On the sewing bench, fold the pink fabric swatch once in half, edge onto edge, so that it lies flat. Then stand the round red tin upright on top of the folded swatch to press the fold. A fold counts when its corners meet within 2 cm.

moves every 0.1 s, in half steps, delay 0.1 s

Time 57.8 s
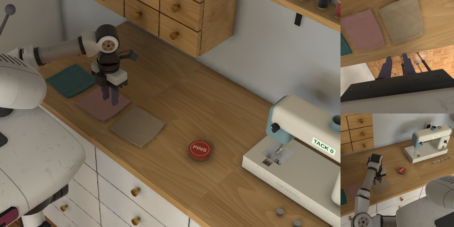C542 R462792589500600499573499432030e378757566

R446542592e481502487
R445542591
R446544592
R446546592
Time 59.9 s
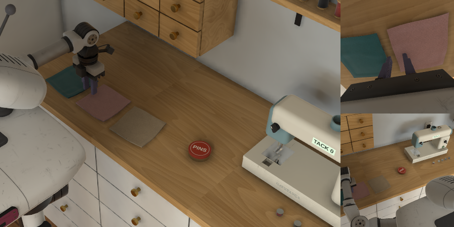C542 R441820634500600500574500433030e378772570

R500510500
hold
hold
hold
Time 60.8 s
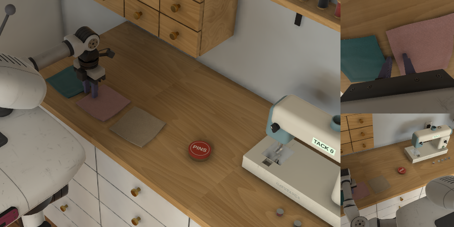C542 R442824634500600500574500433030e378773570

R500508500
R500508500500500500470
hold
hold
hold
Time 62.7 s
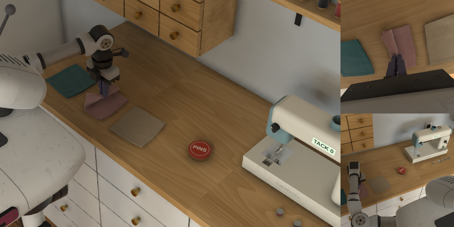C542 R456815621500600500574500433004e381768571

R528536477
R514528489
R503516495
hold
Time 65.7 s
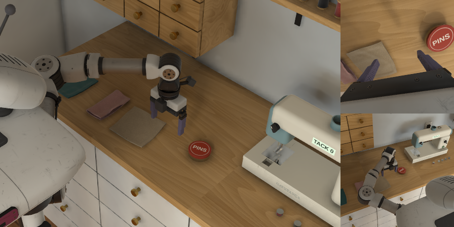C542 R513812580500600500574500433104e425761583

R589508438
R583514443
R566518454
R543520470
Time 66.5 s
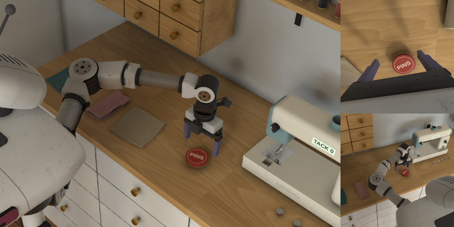C542 R535817565500600500574500433104e446763581

hold
R496498488
R493496472
R487496449
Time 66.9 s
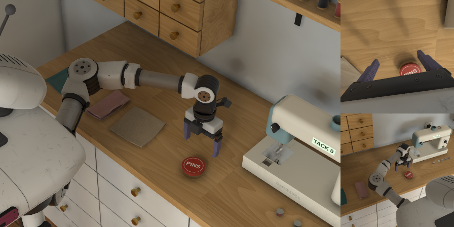C542 R534817564500600500574500433104e445763581

R481498433
R484500439
R489502458
R496504480
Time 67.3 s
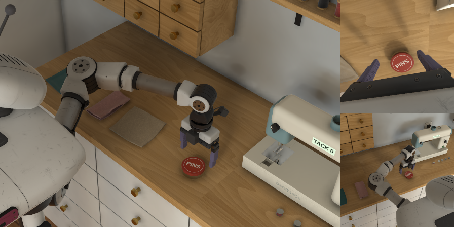C542 R531816552500600500574500433104e445761581

hold
hold
hold
R499502498
R497506497
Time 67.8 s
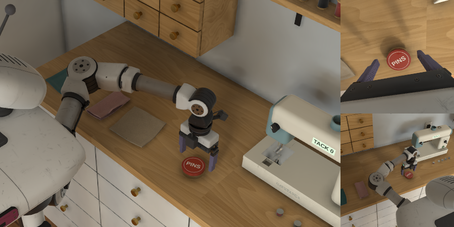C542 R530817550500600500574500433104e445761581

R497508497
R499510496
R499510496
R498510494
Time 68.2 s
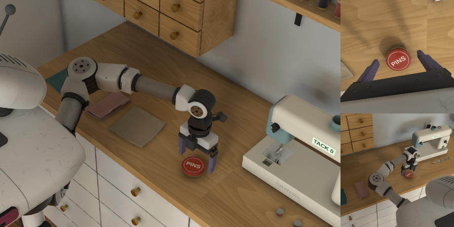C542 R530818549500600500574500433104e445762581

R496508495
R496508495
R497510497500500500497
R499510496
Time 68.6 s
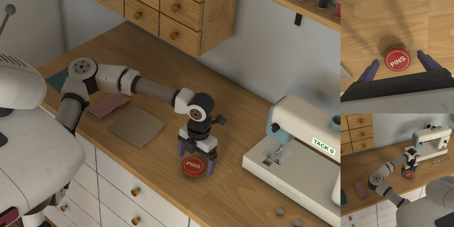C542 R529820548500600500574500433104e445762581

R499510496
R496510495500500500493
R496510495500500500489
R497510497
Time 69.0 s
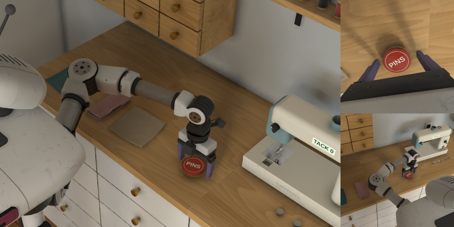C542 R529822547500600500574500433097e445763581

R497510497500500500497
R497510497
R497506497
R499504498
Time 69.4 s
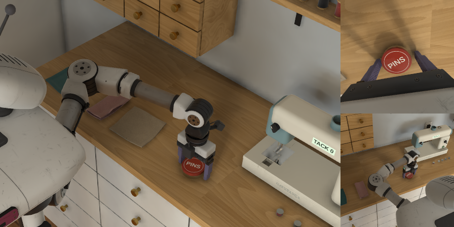C542 R528824547500600500574500433090e445764581

hold
R500500500500500500460
R500498500500500500460
R500498500500500500460
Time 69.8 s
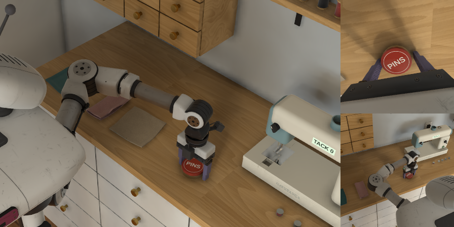C542 R528825547500600500574500433077e445764582

R500500500500500500490
R500500500500500500490
R500500500500500500490
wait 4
R500488500
R497476503
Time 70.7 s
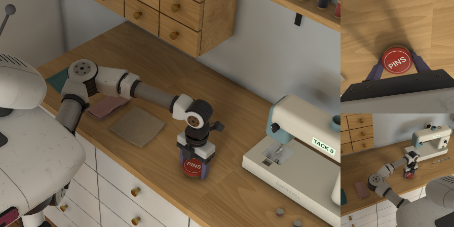C542 R528825546500600500574500433072e445764581

R483464517
R465462536
R446466557
R430478569
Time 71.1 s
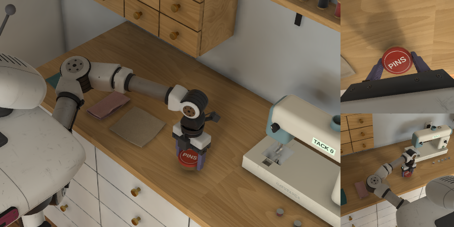C542 R524818551500600500574500433072e440762582

R425484576
R424486577
R424484577
R422486579
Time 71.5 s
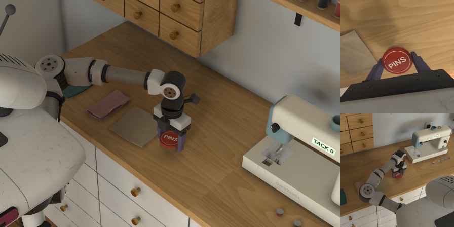C542 R508814567500600500574500433072e421762583

R424490577e419500486
R424492577
R424492577
R422494579
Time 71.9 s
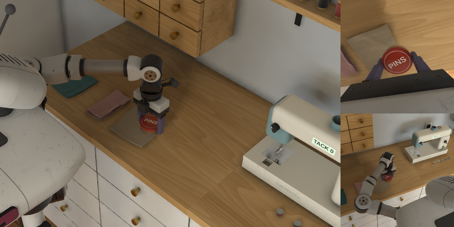C542 R493812583500600500574500433072e404762580

R422498579
R424500577
R424500577
R424502577
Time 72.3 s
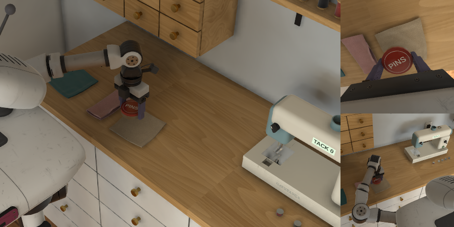C542 R477812599500600499574499433072e392765576

R424502577501500502500
R427506572
R441518558
R459530541
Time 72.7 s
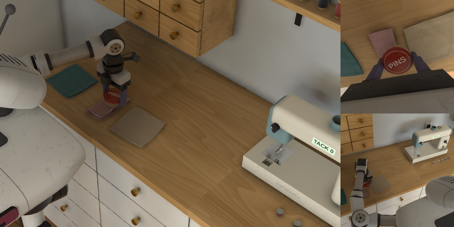C542 R462813615500600500574500433072e384767573

R479534522
R493528508
R500516500
hold
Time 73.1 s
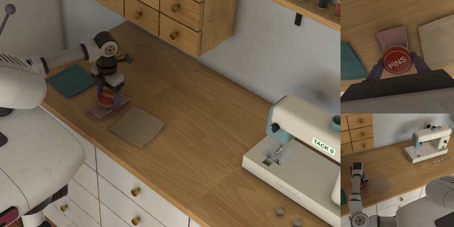C542 R458819619500600500574500433072e381771572

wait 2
R500502500
R500506500
R500510500
R500512500
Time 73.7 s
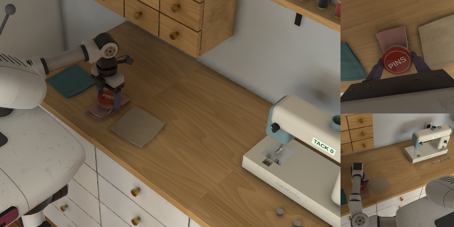C542 R458820619500600500574500433072e381771572

R500512500
R500512500
R500512500
R500512500
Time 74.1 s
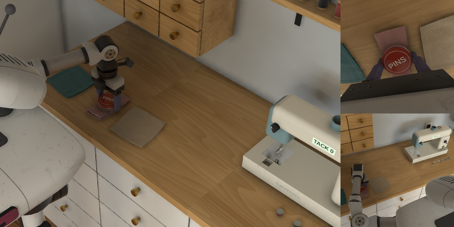C542 R458822619500600500574500433072e381773572

R500500500
hold
hold
hold
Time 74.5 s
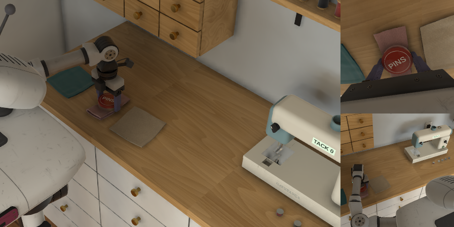C542 R458822619500600500574500433072e381773572

hold
hold
R500500500500500500526
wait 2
R500502500
hold
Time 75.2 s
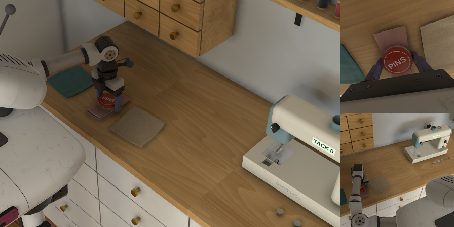C542 R458822619500600500574500433085e381773572

hold
hold
R500492500
R500482500
R500460500
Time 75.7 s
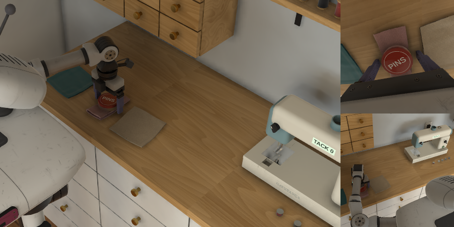C542 R458822619500600500574500433098e381773572

R500440500
R500420500
R500408500
R500408500
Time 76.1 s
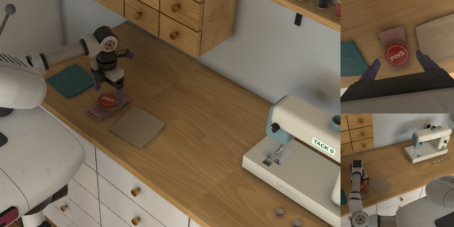C542 R458808619500600500574500433098e383764571

R500418500
R500438500
R500458500
R502480499
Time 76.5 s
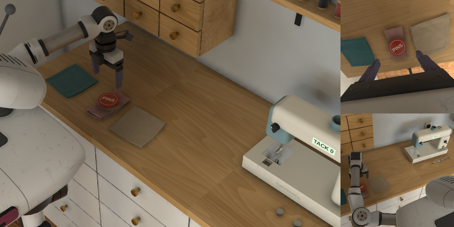C542 R458794619500600500574500433098e385759571

R500492500
hold
hold
hold
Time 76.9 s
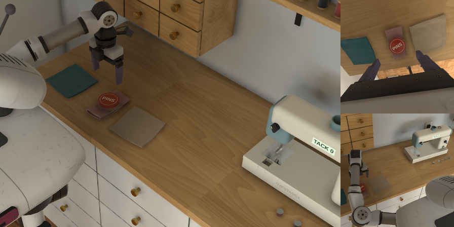C542 R458791619500600500574500433098e385757571

hold
hold
hold
hold
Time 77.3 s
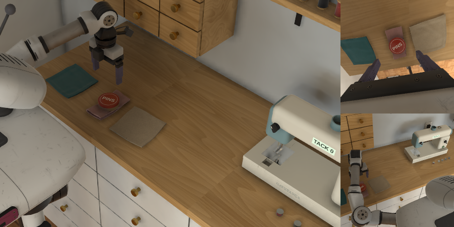C542 R458791619500600500574500433098e385757571

hold
hold
